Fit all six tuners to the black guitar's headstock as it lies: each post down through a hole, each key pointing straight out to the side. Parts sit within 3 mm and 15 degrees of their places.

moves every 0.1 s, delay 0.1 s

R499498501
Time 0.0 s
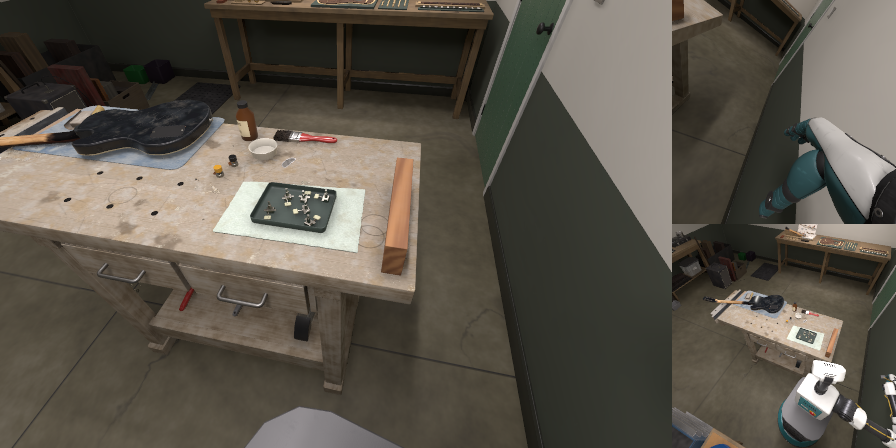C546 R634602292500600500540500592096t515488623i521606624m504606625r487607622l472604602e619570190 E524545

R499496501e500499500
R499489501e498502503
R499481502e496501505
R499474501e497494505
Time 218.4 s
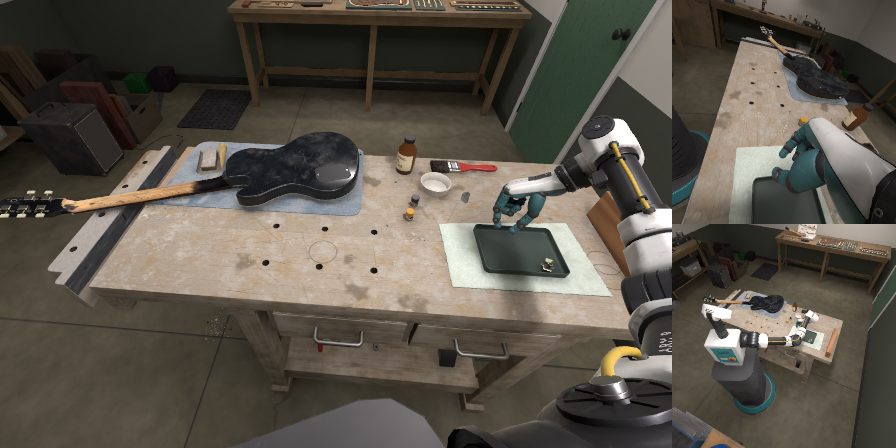C548 R595628364482594471415500553007t515531625i515562625m506544574r490540566l479539560e603583291 E482548

B483464511
B484466511
B485467510
B486468509
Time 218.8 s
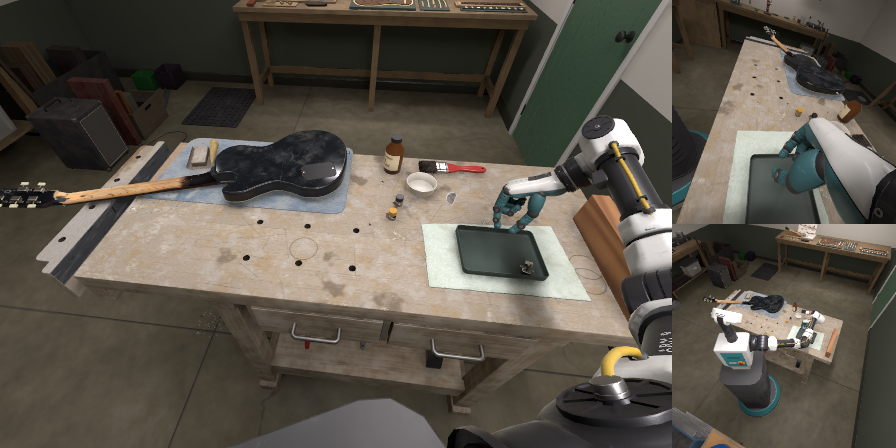C548 R595629364482594471415500553007t515531625i515562625m506544574r490540566l479539560e604583292 E482548

B486469509
B487471509
B487472509
B488474508
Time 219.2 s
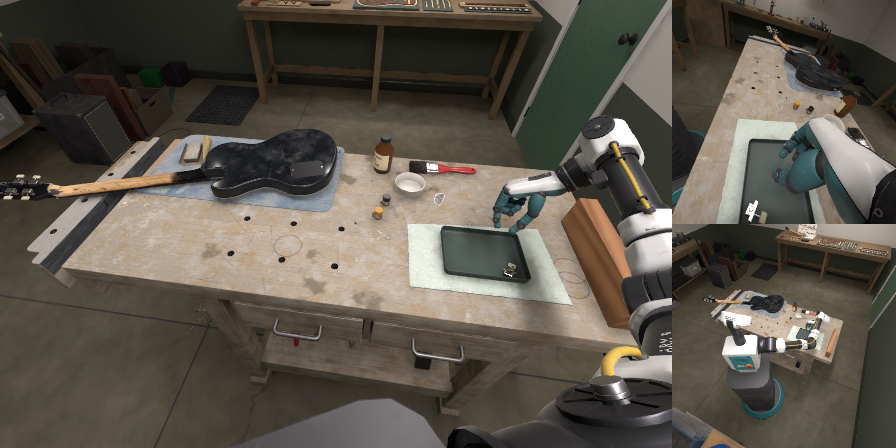C548 R595629364482594471415500553007t515531625i515562625m506544574r490540566l479539560e604583292 E482548

B489477507
B491480506
B492481506
B492483505
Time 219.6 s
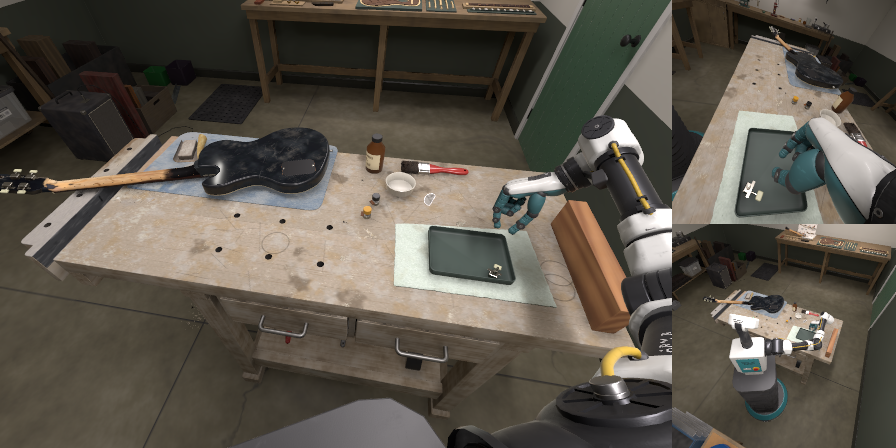C548 R595628364482594471415500553007t515531625i515562625m506544574r490540566l479539560e603583292 E482548

B493486504
R499498498 B495489503
B496491502
B497494502
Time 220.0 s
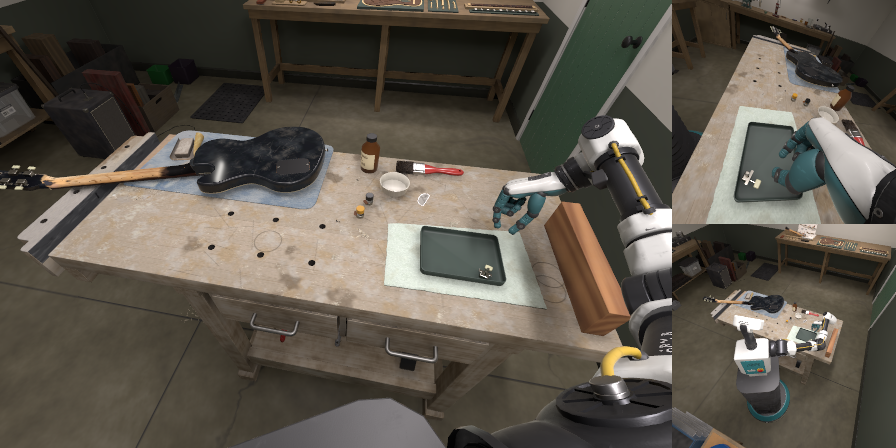C548 R595628364482594471415500553007t515531625i515562625m506544574r490540566l479539560e603583291 E482548

B498496502
hold
hold
hold
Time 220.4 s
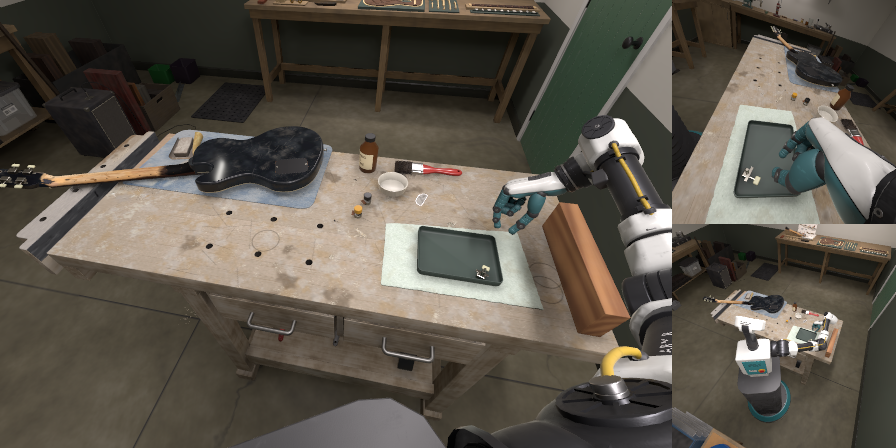C548 R595628364482594471415500553007t515531625i515562625m506544574r490540566l479539560e603583291 E482548

R497512494500501500500
R497525490
R497532488500501500500
R497530490
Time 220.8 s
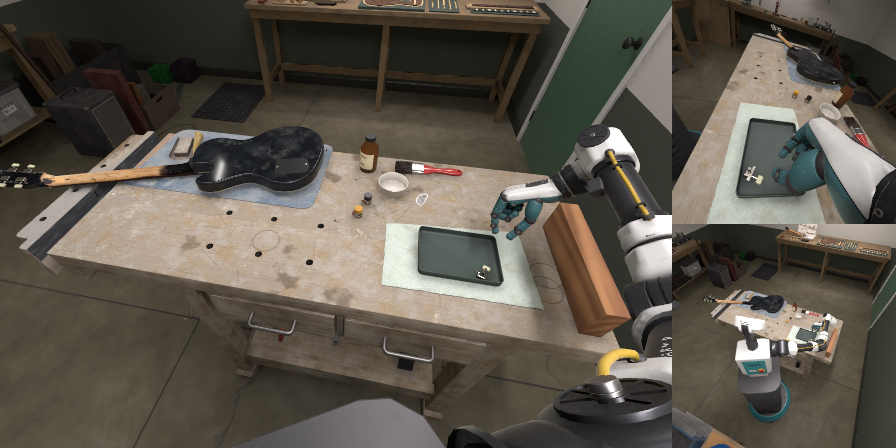C548 R595635362482594471416500554007t515531625i515562625m506544574r490540566l479539560e604586288 E482548

R496525492500501500500
R496519494
R497510496
hold
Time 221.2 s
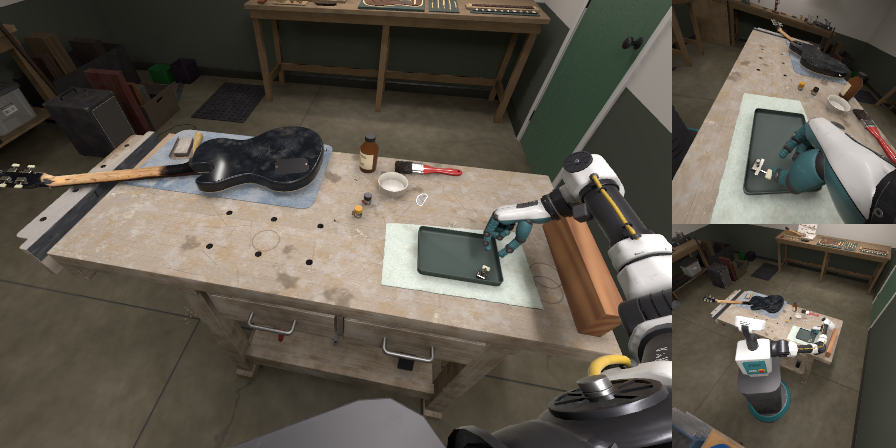C548 R593645360481594471416500555007t515531625i515562625m506544574r490540566l479539560e603589287 E482548

hold
hold
R494503492501499500500
R490509485501498500500
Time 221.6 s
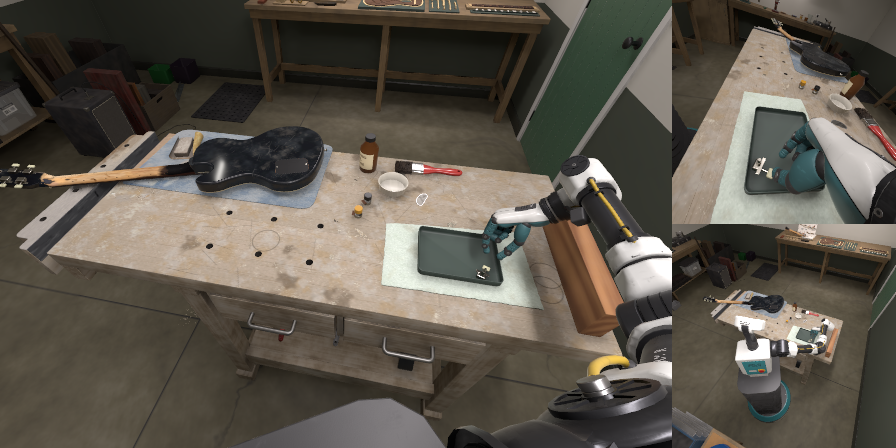C548 R593647359481594471416500554007t515531625i515562625m506544574r490540566l479539560e604589285 E482548

R489513483500498500500
R491514486
R494513491
R496511494t500503500i500499500
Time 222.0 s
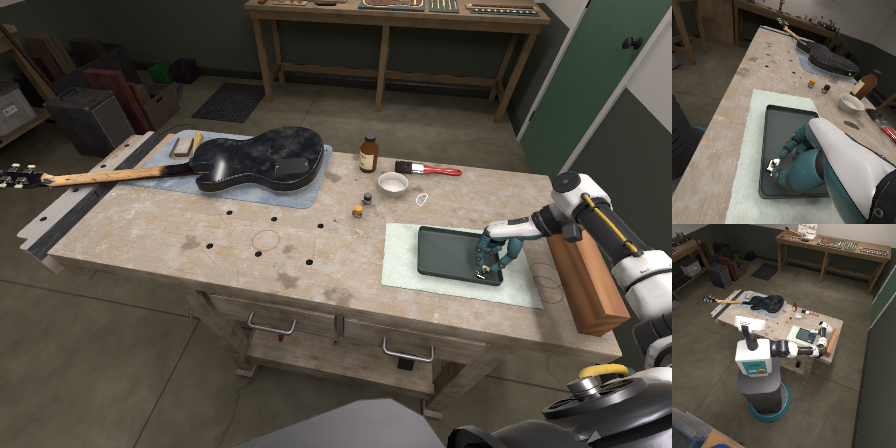C548 R590653353482594471415500553007t515531625i515562625m506544574r490540566l479539560e606590281 E482548

R496507497t500501500
R497503498
hold
hold
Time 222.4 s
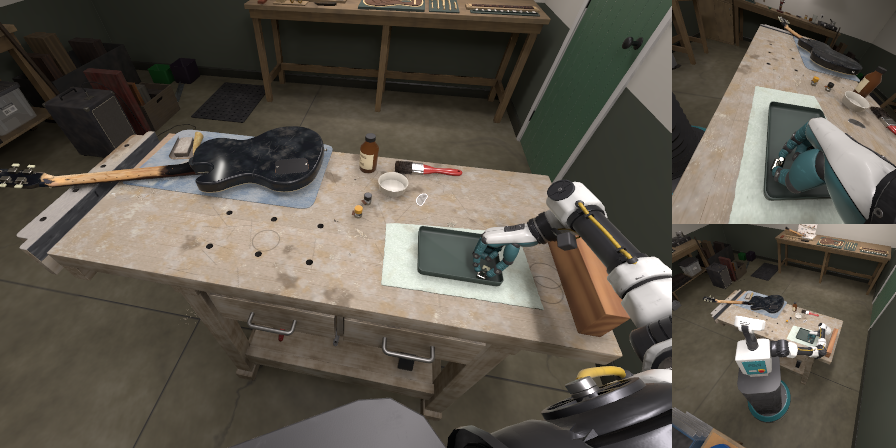C548 R589655353482594471415500553005t515532625i515561625m506544574r490540566l479539560e605591280 E482548

Rt500506500i500495500
hold
Rt500506500i501495500
Rt500502499i500498499
Rt501506498i501494498m500500499r500500499l500500499
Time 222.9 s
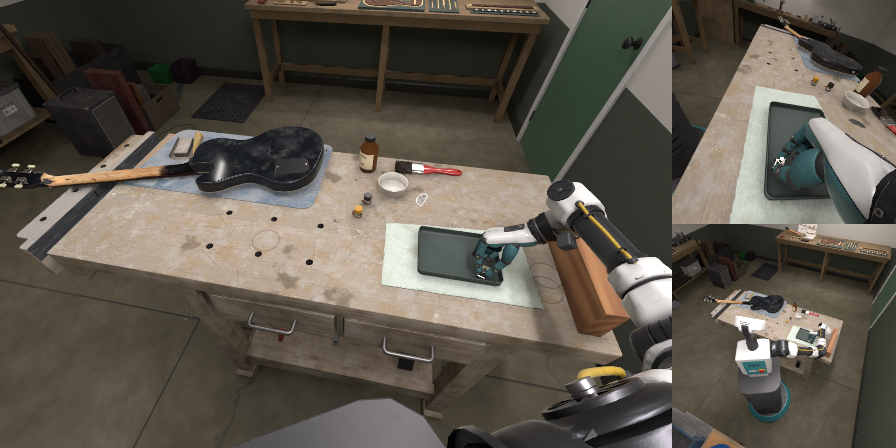C548 R589655353482594471415500553000t515536625i516558626m506544574r490540566l479539560e605591280 E482548

Rt501508497i501492497m500500497r500500497l500500497
Rl501500497
Rm500500497r500500497
Rm500500497r500500497l501501498
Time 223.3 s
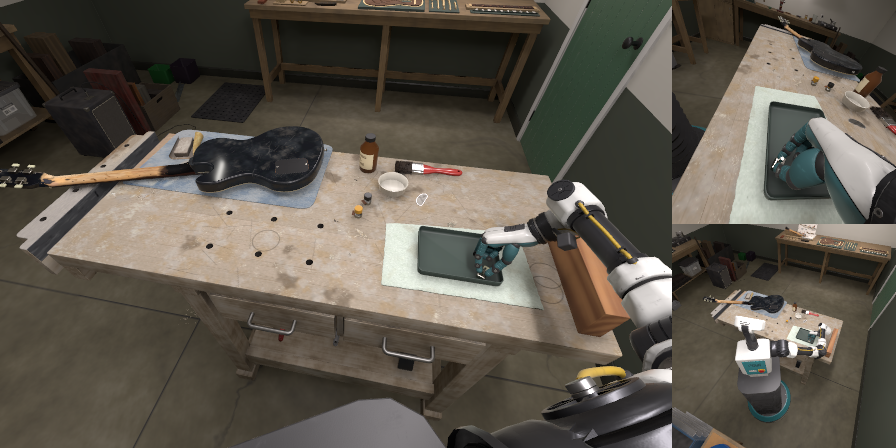C548 R589655353482594471415500553000t515537624i516557625m506544571r490540563l479539557e605591280 E482548

Rm500500497l500500498
Rm500500497r500500497l500500498
Rm500500497l500500498
R499492499
R499481500m500500497r499501498l500501499
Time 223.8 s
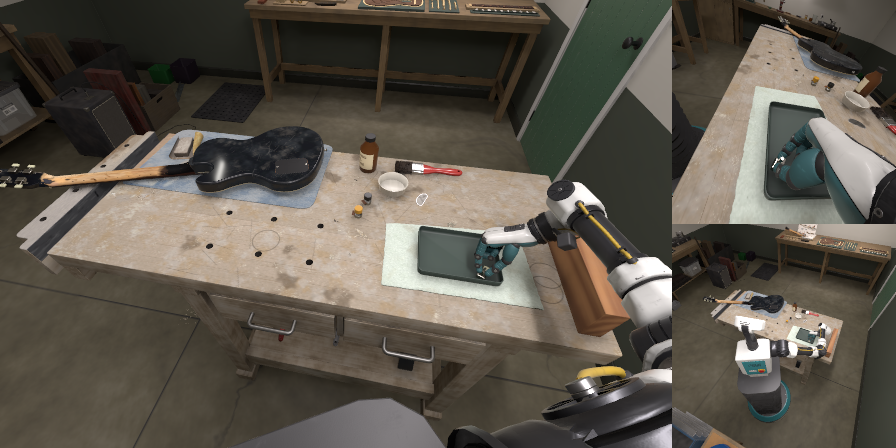C548 R589655353482594471415500553000t515537624i516557625m507544567r490540559l479540554e606590280 E482548

R497469503500500498500
R496460507499501497500
R494460512497503492500r500502499l500501499
R491465515495506486500
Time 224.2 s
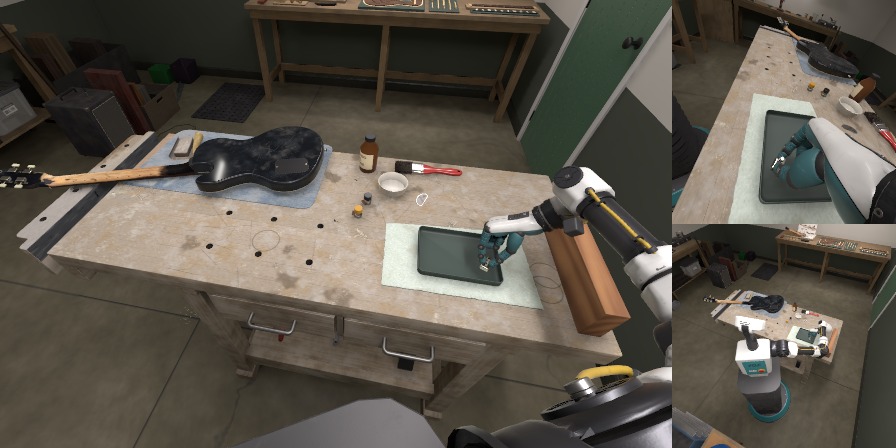C548 R588645354484594471415502553000t515537624i516557625m507544565r490541558l479540553e609584280 E482548

R488472520495509480500
R486475526497513476500
R485479530500516475500
R485484531503519476500
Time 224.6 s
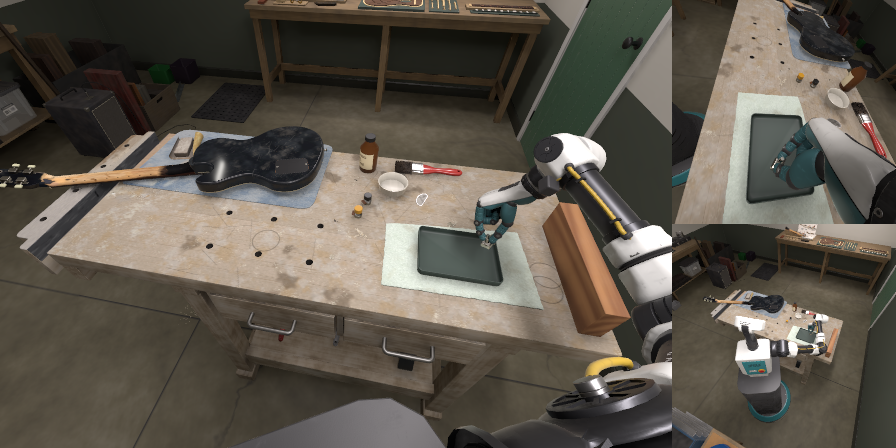C548 R585633362504594466426526562000t515537624i516557625m507544565r490543557l478541552e603588286 E482548

R485489530506520478500
R485493528509521479500
R486495524511521481500
R488498521513521482500
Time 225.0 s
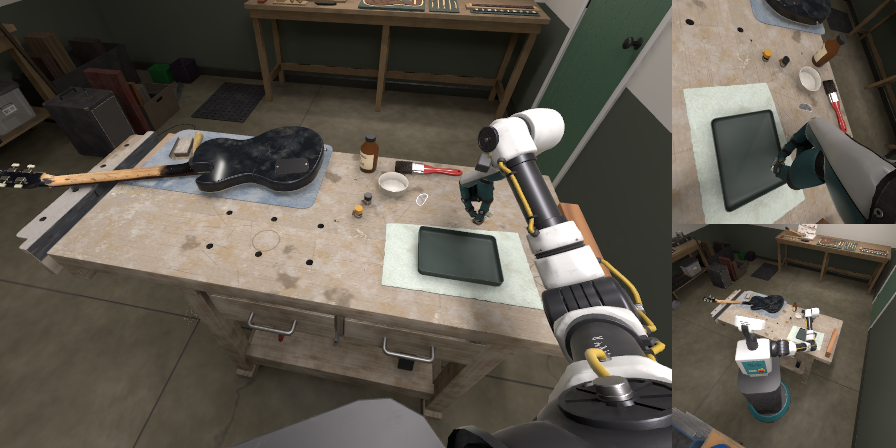C548 R580628376525592469462538584000t515537624i516557625m507544565r490543557l478541552e580604299 E482548

R491500517515521484500
R492502514517522486500
R494502510518521488500
R496502506517518490500
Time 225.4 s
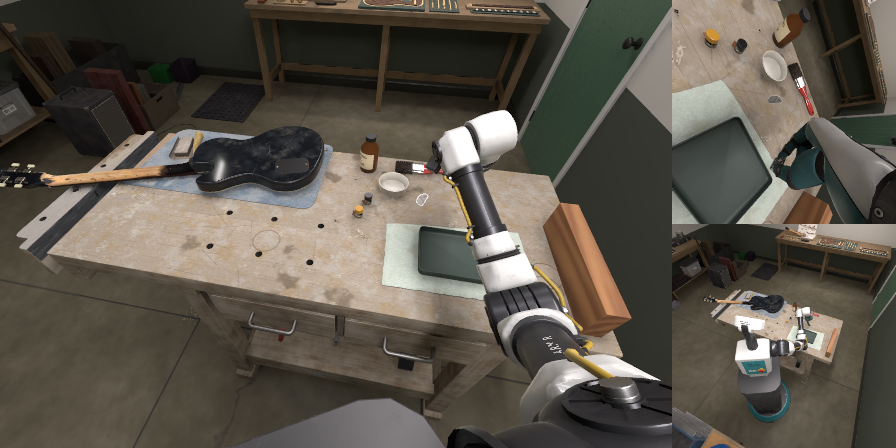C548 R577628384535591480497523597000t515538624i516557625m507544565r490543557l478541552e565612299 E482548

R497501503515515493500
R497499501513512495500
R498499500509509496500
hold
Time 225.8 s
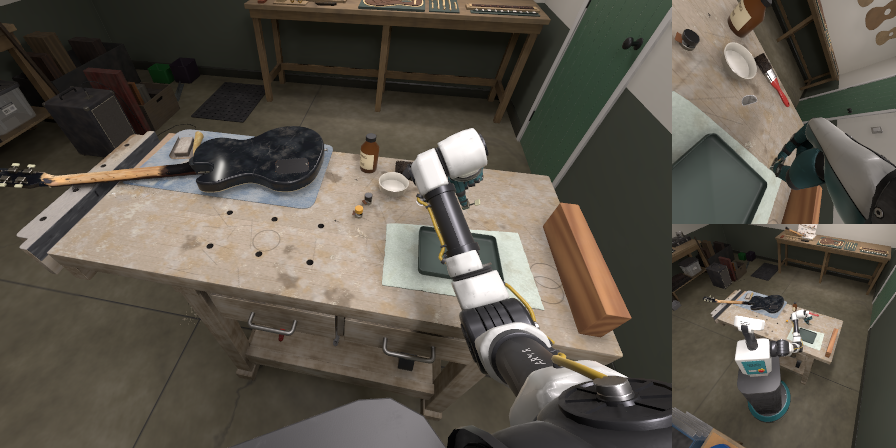C548 R577628386540591489517504598000t515538624i516557625m507544565r490543557l478541552e561616296 E482548

R499499499501501499500
hold
hold
hold
B500502499
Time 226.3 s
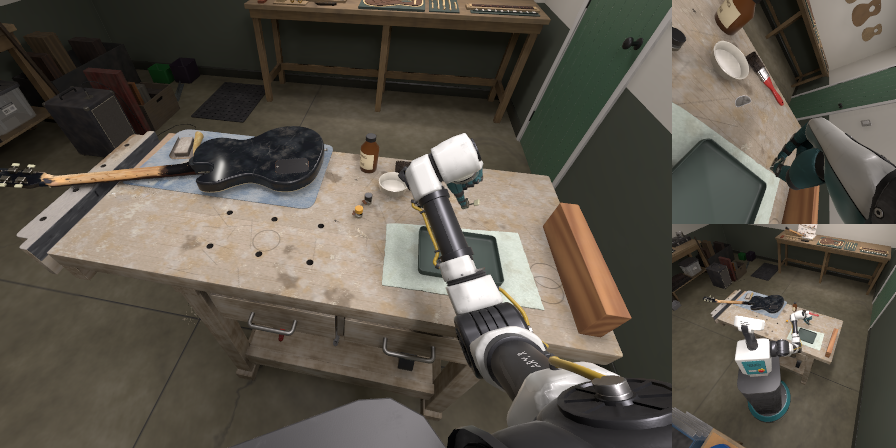C548 R577629387541591491521500598000t515538624i516557625m507544565r490543557l478541552e559617295 E482548

B501505498
B502508497
B503512496
B504516495
